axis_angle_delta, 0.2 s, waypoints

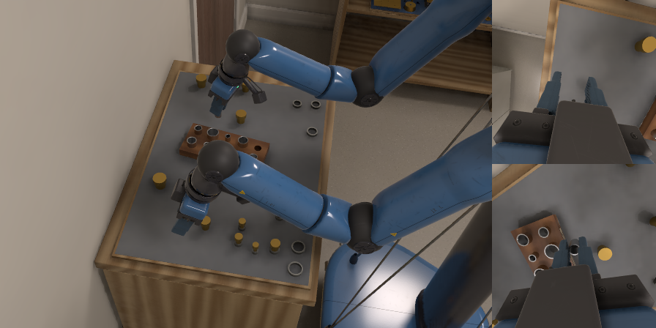R 621 -141 93, 26 -8 -96, -31 -95 -1, 17. L 629 216 112, 34 0 -94, 0 -100 0, 40. Base. Camera 435 811 1070, 7 -62 -78, -99 -16 4

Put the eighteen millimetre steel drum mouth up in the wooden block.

right position: -4.7 2.7 0.4; rotation: 0.11 0.94 -0.33 1.6; gripper: 1.0
left position: 0.0 0.0 0.0
base: 0.0 -0.1 0.0
